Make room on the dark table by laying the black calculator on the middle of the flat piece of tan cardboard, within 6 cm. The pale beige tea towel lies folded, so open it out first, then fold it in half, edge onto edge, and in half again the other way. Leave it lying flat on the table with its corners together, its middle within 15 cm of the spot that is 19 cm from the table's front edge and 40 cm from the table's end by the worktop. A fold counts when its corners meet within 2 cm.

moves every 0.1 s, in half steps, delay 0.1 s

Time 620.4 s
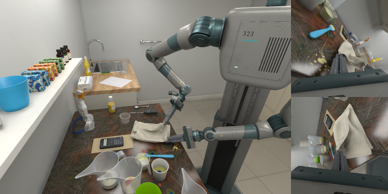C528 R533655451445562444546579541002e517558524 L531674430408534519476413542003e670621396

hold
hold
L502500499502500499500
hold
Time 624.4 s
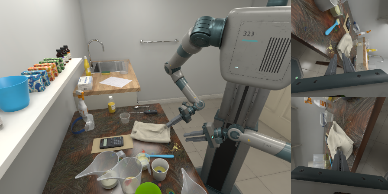C528 R538669458415544471543590511002e551582523 L559659419424550542461414532020e677618340

R502500499500502500500
hold
hold
R505508503
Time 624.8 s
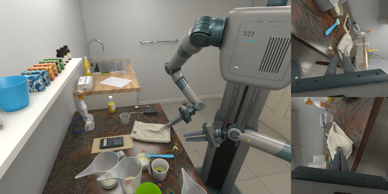C528 R538669459415544472543590510002e552582523 L559659419424550542461414532020e677618340

R508514506500500500512
hold
hold
hold
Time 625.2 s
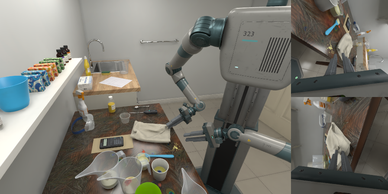C528 R538671459415544472543590510014e553583523 L559659419424550542461414532020e677618340

hold
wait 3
R512494505
R523488512500498500500
R527486519502488499500
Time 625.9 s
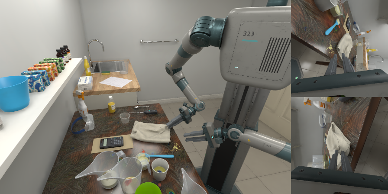C528 R539670460415544472543590510014e553583523 L559659419424550542461414532020e677618340

R519488523502478499503
R509492526503466497500
R503494526502460496500
R502496527503456497500
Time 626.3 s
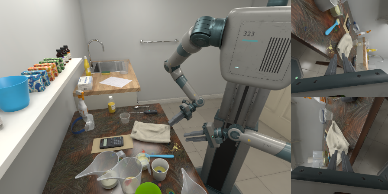C528 R542669464420545461542589517017e550579525 L559659419424550542461414532020e677618340

R502496527502454496500
R502496527503454497500
R503496529503454495503
R503496529505454496500
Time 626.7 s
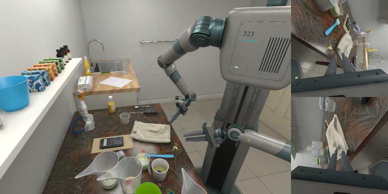C528 R542668469435548441537588530018e538571527 L559659420424550542461414532020e677618340

R503496526503458495500
R503498519503470497500
hold
hold
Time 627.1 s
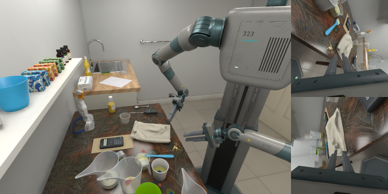C528 R543668473451550429532586539020e528565527 L559659419424550542461414532020e677618340

hold
R493492501501510489507
R485486504503518476514
R477482507506524466500
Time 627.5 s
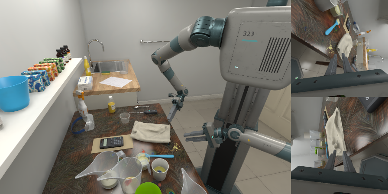C528 R542667474451552430535585539034e527564527 L559659419424550542461414532020e677618340

R477482507506526464507
R478480505504528465500
R480480507504528465508
R481480505506528466500
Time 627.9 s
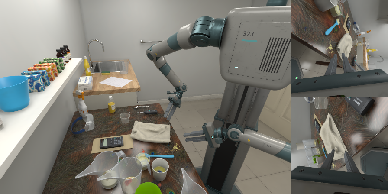C528 R538664475453565440558574534049e518556526 L559659419424550542461414532020e677618340

R481480508507526465507
R482480507506526464500
R480480507506526464507
R481480505504528465500
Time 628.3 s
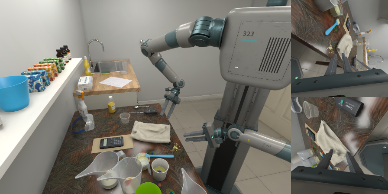C528 R534661476460576450578558525063e508548523 L559659419424550542461414532020e677618340

R480482507506528466507
R475486505506526466500
R465490506507526465511
R454498505514524467500
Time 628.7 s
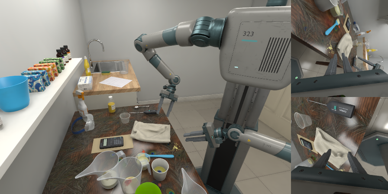C528 R530659477469586459591539513081e498539517 L559659419424550542461414532020e677618340

R445506507522524471510
R436514507529522473500
R430518507531520474511
R423520508531520474500
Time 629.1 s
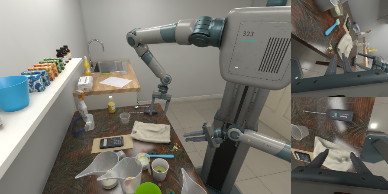C528 R520660479481595474598521503102e486529508 L559659419424550542461414532020e678618340

R424520509531520474510
R428518508526520475500
R439514505523518478500
R450512503519514482500
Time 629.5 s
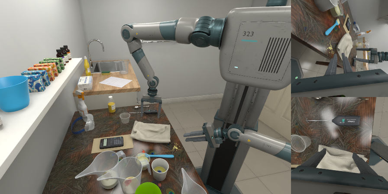C528 R507664480494599492600506494112e480520499 L559659419424550542461414532020e678618340

R470506502514508488500
R488502502506504495500
hold
hold
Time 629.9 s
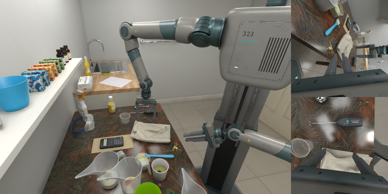C528 R501666480500600499599500489112e478518497 L559659419424550542461414532020e678618340

hold
hold
R540510492501492504492
R575522484501486507489
R590532482501484507500
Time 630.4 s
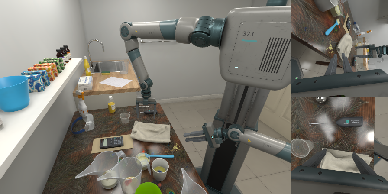C528 R502666480500600500599500490104e478519497 L559659419424550542461414532020e678618340

R568534487500488506500
R538536492
R517534496
R504524499
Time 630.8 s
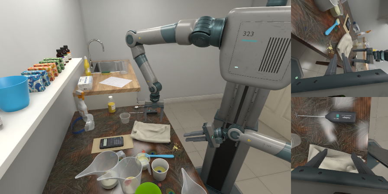C528 R515672477496600500600504498101e485531506 L559659419424550542461414532020e678618340

hold
hold
hold
hold
hold
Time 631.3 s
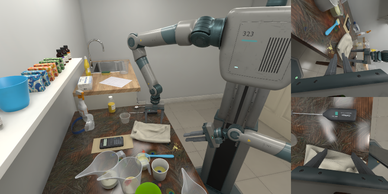C528 R515675477496600500600503498101e487535507 L559659419424550542461414532020e677618340

R503504500
R503508500
R503512500
R501510502
R501508502
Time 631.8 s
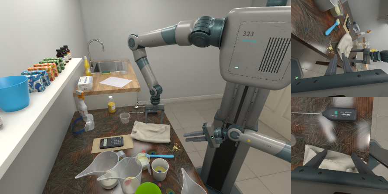C528 R515676477497600500600503498101e488536508 L559659419424550542461414532020e677618340

hold
hold
hold
R498502501501498502504
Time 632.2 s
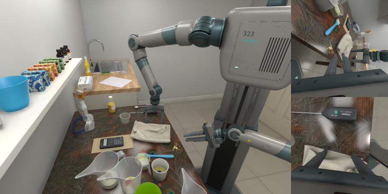C528 R515677477498600499600502498101e488536508 L559659419424550542461414532020e677618340

R497502500501498502508
R496502501
R496502501501500504504
R493502501
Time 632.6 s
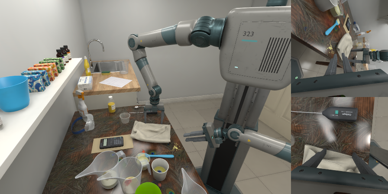C528 R515677477498600500600502498109e488536507 L559659419424550542461414532020e677618340

hold
hold
R496502501
hold
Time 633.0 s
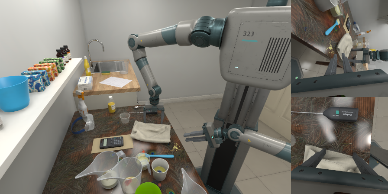C528 R515677477498600500600502498113e488536507 L559659419424550542461414532020e677618340

hold
hold
R498504501501500502500
R498504501500500500500
R497506500
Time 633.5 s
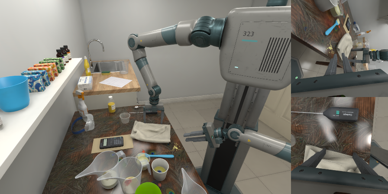C528 R514677477499600500600501498113e487536507 L559659419424550542461414532020e677618340

R497506500500500500500
hold
R498504501500500500500
hold
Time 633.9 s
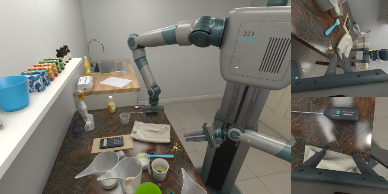C528 R514677477499600500600501498113e487535507 L559659419424550542461414532020e677618340

hold
hold
R497506500502500499504
R496506501502500499508
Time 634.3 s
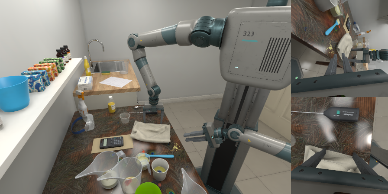C528 R514677477499600499600501498115e487535507 L559659419424550542461414532020e677618340

R494506500
R494506502500500500505
R493506501
R494504502
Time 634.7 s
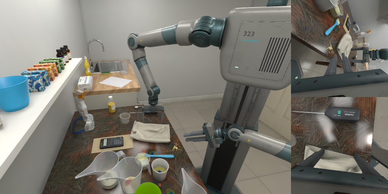C528 R513677477499600500600501498124e487535507 L559659419424550542461414532020e677618340

hold
hold
hold
hold
R500490500
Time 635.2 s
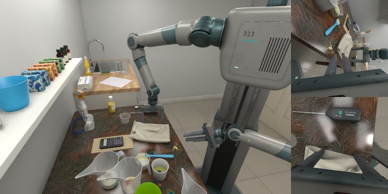C528 R512677477499600499600501498124e487535506 L559659419424550542461414532020e677618340

R503474500500502500490
R507456496500510500500
R516444491500518500468
R528440484500530497500
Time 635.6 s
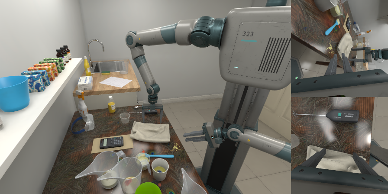C528 R512674477499600499600501497114e485532505 L558659419425550542461414532020e677618340

R539442481500538497484
R547454476500544500500
R555468472500546500484
R562484468500546500500
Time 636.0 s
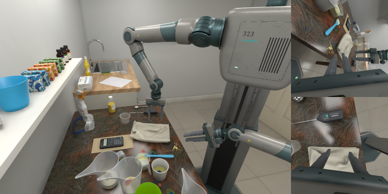C528 R519664473500600500596500473063e482526502 L559659419424550542461414532020e678618340

R565492466500546500485
R568498463500546500500
R564498464500544500500
R545498475500530500500
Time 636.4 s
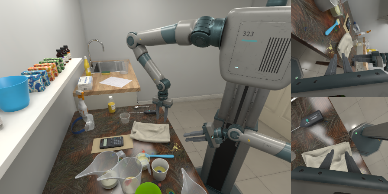C528 R528662468500600500587500450046e486533506 L559659419424550542461414532020e677618340

R524498488
hold
R502500499
hold
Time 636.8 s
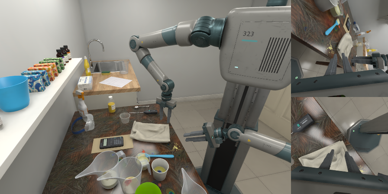C528 R534662465500600500579500439046e490538509 L559659419424550542461414532020e677618340

R503500500500498500497
R504502502500486500500
R504506505500472500500
R504508505500460500500
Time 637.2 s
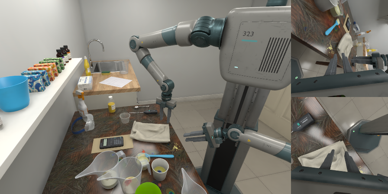C528 R534663465500600500582500443043e490538509 L559659419424550542461414532020e677618340

R505508506500456500495
R505508506500456500500e507506505
R505508506500456500500
R505508506500456500500
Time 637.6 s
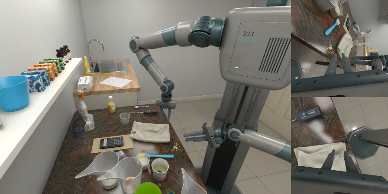C528 R534664466500600500594500466038e490539509 L559659419424550542461414532020e677618340

R505510506500456500495
R505510506500456500500
R504512505500458500500
R505514503500464500500
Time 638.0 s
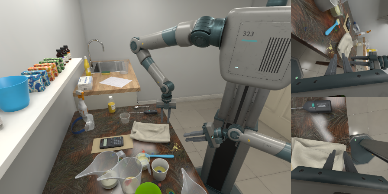C528 R535666467500600500600500492033e491541509 L559659419424550542461414532020e677618340

R504518502500472500500
R504524502
R503528500500492500500
R504532499
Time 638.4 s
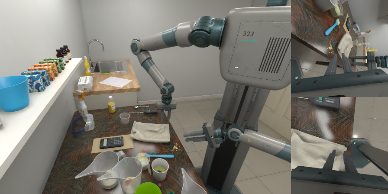C528 R535670467500600500600500507033e492543510 L559659419424550542461414532020e677618340

R502532499
R502522499
R503512500
R503502500
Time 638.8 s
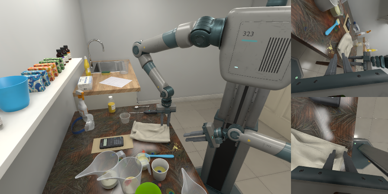C528 R535675467500600500600500508033e494548510 L559659419424550542461414532020e677618340

hold
hold
R502494499
R502492499498500501494
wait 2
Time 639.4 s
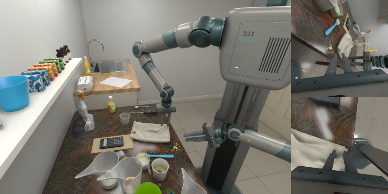C528 R535675467500600500600500508033e494548510 L559659419424550542461414532020e677618340

R503498497500500500500
hold
R502498499500500500495
hold
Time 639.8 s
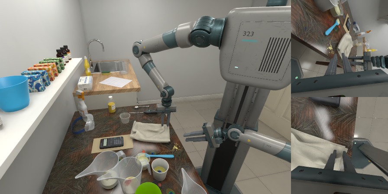C528 R535675467500600500600500508027e494548511 L559659419424550542461414532020e677618340

R503498500500500500493
R503500500
R503500500500500500494
R502500499
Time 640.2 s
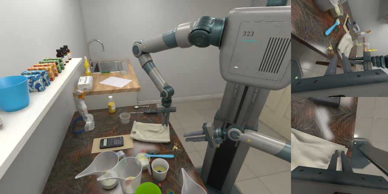C528 R535675467500600500600500508015e494547510 L559659419424550542461414532020e677618340

R502500499500500500497
hold
R503500500500500500506
hold
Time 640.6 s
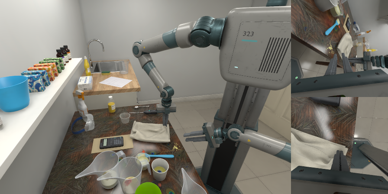C528 R535675467500600500600500508002e494548510 L559659419424550542461414532020e677618340

hold
hold
R503498500500500500495
hold
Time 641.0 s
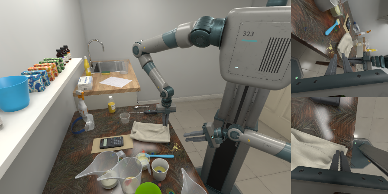C528 R535675467500600500600500508007e494548510 L559659419424550542461414532020e677618340

R503500500
hold
hold
hold
R503496500500504500500
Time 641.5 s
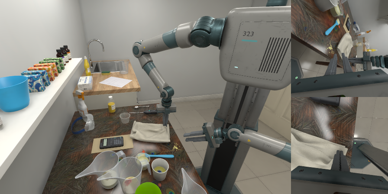C528 R535675467501600500600499508002e494548510 L559659419424550542461414532020e677618340

R503488500500514500500
R504478502500526500500
R504470505501536502500
R504470505501538502500
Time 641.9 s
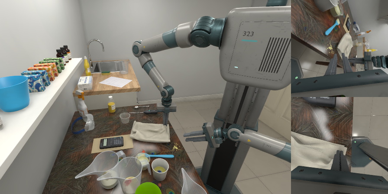C528 R536673467501600500600499498002e494547511 L559659419424550542461414532020e677618340

R505478503500528500500
hold
R503496500498504501500
hold
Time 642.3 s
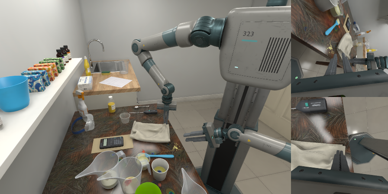C528 R536670467501600500599499483002e493544511 L559659419424550542461414532020e677618340

hold
hold
R505500503499506514500
R508500506498512528500
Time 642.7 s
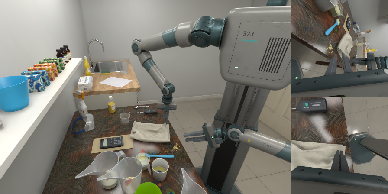C528 R536670467500600499599500483002e493544511 L559659419424550542461414532020e677618340

R512498508497518539500
R512496511496520545500
R512496511496520545500e608568553
R510498512495520546500
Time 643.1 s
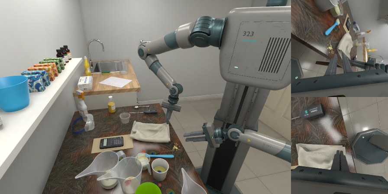C528 R537670469478598499594521473002e503552517 L559659419424550542461414532020e677618340

R509502511492518546500
R509504511488514544500
R509506511485512544500
R508506509485512544500
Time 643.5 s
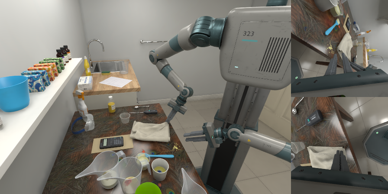C528 R539670471454589497583542463002e523562525 L559659419424550542461414532020e677618340

R511508509485512544500
R509506508485510541500
R510504505489508530500
R505500503494504515500
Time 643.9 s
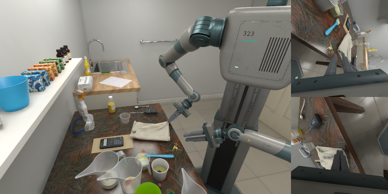C528 R540672473432573493567557453002e541570528 L559659419424550542461414532020e677618340

hold
hold
hold
hold
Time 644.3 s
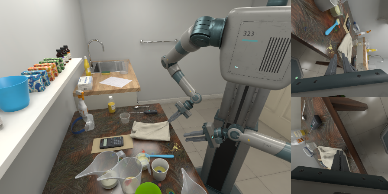C528 R540672473430571493564559451002e545572529 L559659419424550542461414532020e677618340

R502500493
R501500486
R499500480
R499500480
R499500480
